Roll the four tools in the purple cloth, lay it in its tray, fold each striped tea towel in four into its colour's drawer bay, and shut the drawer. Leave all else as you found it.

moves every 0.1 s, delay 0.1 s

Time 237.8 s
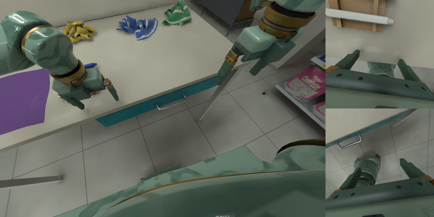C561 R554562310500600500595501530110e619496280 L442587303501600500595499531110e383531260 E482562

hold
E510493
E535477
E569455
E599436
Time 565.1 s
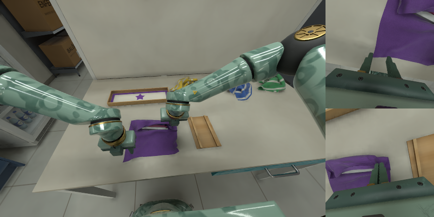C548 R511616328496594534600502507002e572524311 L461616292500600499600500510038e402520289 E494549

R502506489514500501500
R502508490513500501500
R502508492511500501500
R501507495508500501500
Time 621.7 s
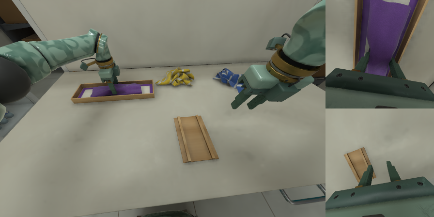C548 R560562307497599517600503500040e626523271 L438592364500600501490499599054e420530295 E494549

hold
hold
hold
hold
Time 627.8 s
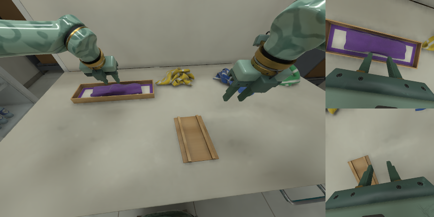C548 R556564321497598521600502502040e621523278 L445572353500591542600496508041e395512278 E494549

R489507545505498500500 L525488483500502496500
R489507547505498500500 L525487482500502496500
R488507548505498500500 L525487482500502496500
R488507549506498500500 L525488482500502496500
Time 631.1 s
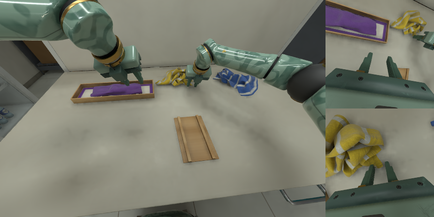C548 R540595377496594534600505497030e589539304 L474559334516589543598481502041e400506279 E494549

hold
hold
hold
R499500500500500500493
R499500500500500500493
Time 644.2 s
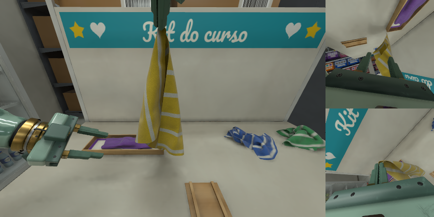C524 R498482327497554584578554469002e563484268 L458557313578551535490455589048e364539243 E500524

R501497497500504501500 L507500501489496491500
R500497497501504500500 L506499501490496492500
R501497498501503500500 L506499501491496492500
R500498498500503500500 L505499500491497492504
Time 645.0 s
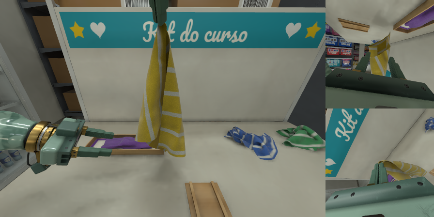C524 R498481326505553585575555462002e559482265 L463557314586541531472487595051e365540245 E500524

R500498498500502500500 L503499500495499496500
R500499498500502500500 L502499500496499497500
L502499500496499498500
R501499499500501500500 L502499500497499498500
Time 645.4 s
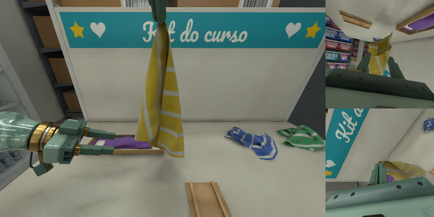C524 R498480325507553585573555460002e558481264 L464556314588538529469497595049e365540247 E500524

hold
hold
hold
hold
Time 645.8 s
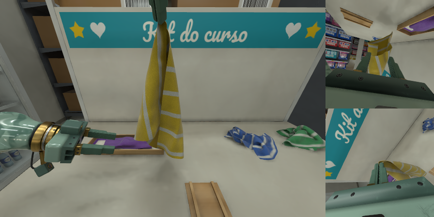C524 R498480325508553584573555459002e557481264 L464556314588538529469500595049e365540247 E500524

hold
hold
hold
hold
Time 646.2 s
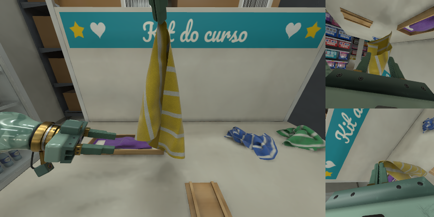C524 R498480325508553584573555459002e557481264 L464556314588538529469499595049e365540247 E500524

hold
L501502499501499498500
L503505499502498495500
L504509499502499493500
L506510499503499492500
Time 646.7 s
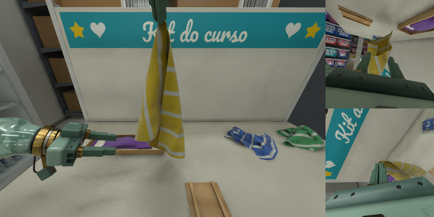C524 R498480325508553584573555459002e557481264 L465558314589533531467499594049e365541246 E500524

L507511500503500491500
L508512500503500491500
L509512501502500492500
L510511501502501493503
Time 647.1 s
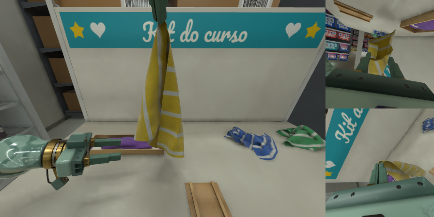C524 R498480325508553584573555459002e557481264 L468564315593519533467500594049e365548247 E500524

L511508501502501495500
L512505500501501497496
L514502501
L517501503
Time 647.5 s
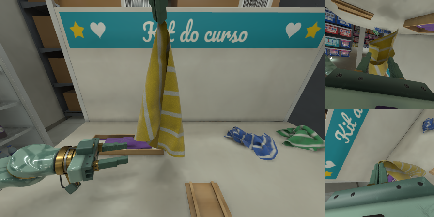C524 R498480325508553584573555459002e557481264 L473566315594514531468500595048e366551250 E500524

L521500505
L524499506
L527499507
L529500508
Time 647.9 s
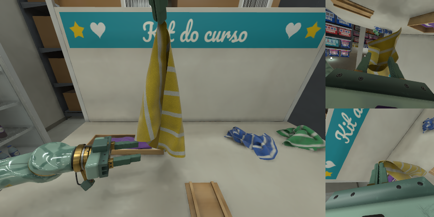C524 R498480325508553584573555459002e557481264 L484566318594514531469500595048e372551262 E500524

L529500509
L528500510
L524500509
L520500507
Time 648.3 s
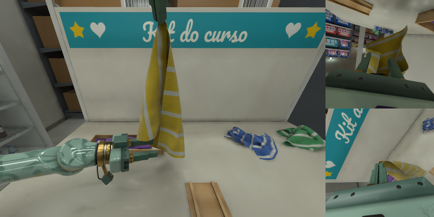C524 R498480325508553584573555459002e557481264 L494567322594514531469500595048e378550270 E500524

L514501505
L509500503
L505499501
L502499500
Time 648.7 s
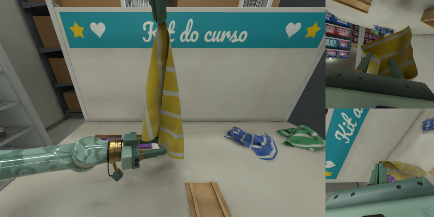C524 R498480325508553584573555459002e557481264 L500567324594514531468500595048e383549277 E500524

hold
hold
hold
hold
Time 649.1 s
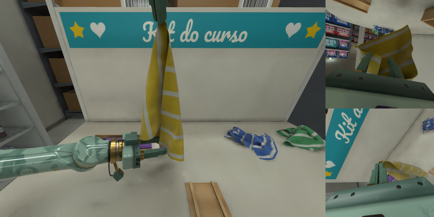C524 R498480325508553584573555459002e557481264 L500567324594514531468500595048e383549277 E500524

hold
hold
hold
hold
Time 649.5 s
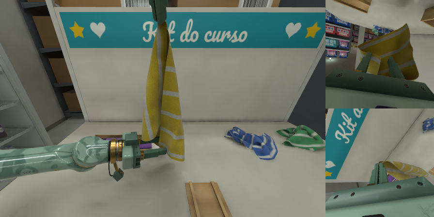C524 R498480325508553584573555459002e557481264 L500567324594514531468500595048e383549277 E500524

hold
hold
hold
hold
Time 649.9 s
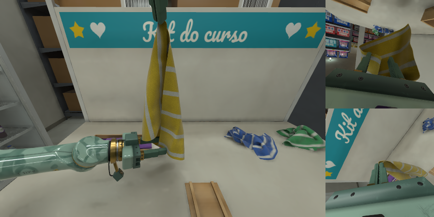C524 R498480325508553584573555459002e557481264 L500567324594514531468500595048e383549277 E500524

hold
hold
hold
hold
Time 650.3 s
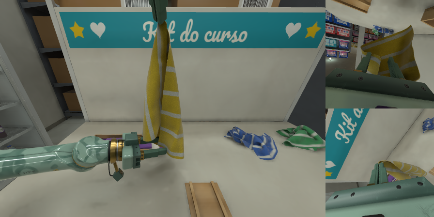C524 R498480325508553584573555459002e557481264 L500567324594514531468500595048e383549277 E500524

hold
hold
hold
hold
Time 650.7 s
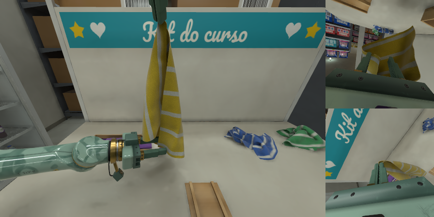C524 R498480325508553584573555459002e557481264 L500567324594514531468500595048e383549277 E500524

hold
L499499499501500500474
L499499499501500500460
L499500498500500500469
L499500498
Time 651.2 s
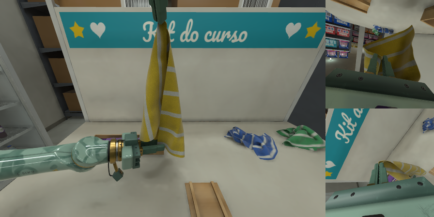C524 R498480325508553584573555459002e557481264 L500567324594514531468499595006e383549276 E500524

hold
L499499499
hold
hold
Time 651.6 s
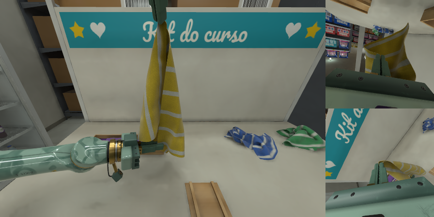C524 R498480325508553584573555459002e557481264 L499567324594514531468500595002e383549276 E500524

hold
hold
hold
hold
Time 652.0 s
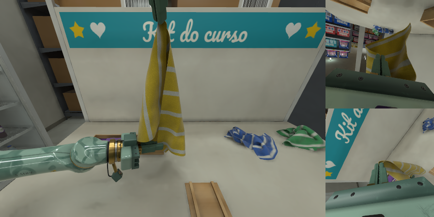C524 R498480325508553584573555459002e557481264 L499567324594514531468500595002e383549276 E500524

hold
hold
hold
hold
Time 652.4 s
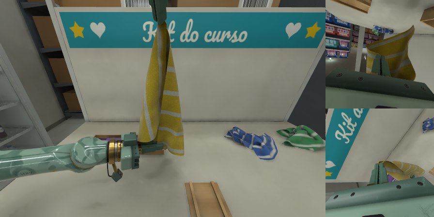C524 R498480325508553584573555459002e557481264 L499567324594514531468500595002e383549276 E500524

hold
hold
hold
R502500499499501502500 L499498496500500502500
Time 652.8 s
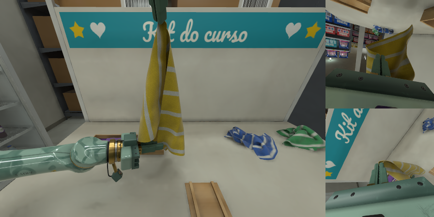C524 R498480325508553584573555459002e557481264 L499567324594514531468500595002e383549276 E500524

R504500498498502503500 L497497491499500503500
R506500497496502504500 L494495487498500505500
R507501497495502505500 L492493485498500507500
R509502497493503505500 L491491483497500509500
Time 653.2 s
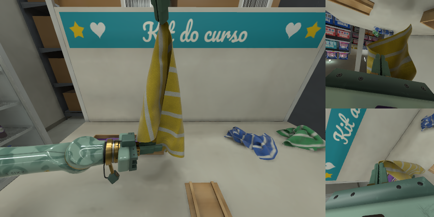C524 R499480325507556583570556456002e558481264 L498566321593518531468500595002e381542274 E500524

R512503497493504506500 L491490482497501510500
R512503495492505507500e506502503 L489489482497502511500
R512503495492505507500 L488488483496502511500
R512503496492505506500 L487487484496503511500
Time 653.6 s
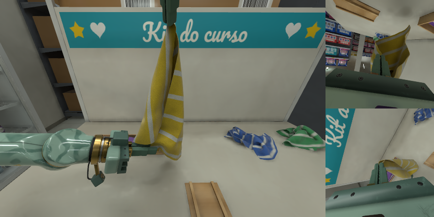C524 R504482324506564576563557447002e561482265 L493562314590531529469499595002e381523268 E500524

R513503495492505506500 L487486486497503511500e506460476
R514503494491506507500 L487486488497503511500
R514504494491506507500 L487484490497503511500
R515505494492506506500 L487482492497503511500e504479480
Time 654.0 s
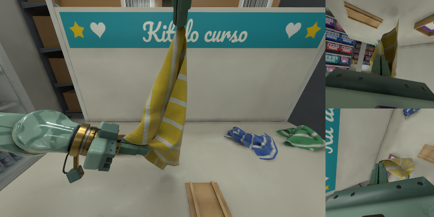C524 R509483322505574567553555435002e563482265 L488556308585546524473500596002e382507258 E500524

R516507493491507506500 L486481493497503512500e497493486
R517508493490507507500 L483480495497503513500e494501491
R518508494490507507500 L481478496497503514500e495502494
R518509493490508507500 L482476496496503514500e500499498
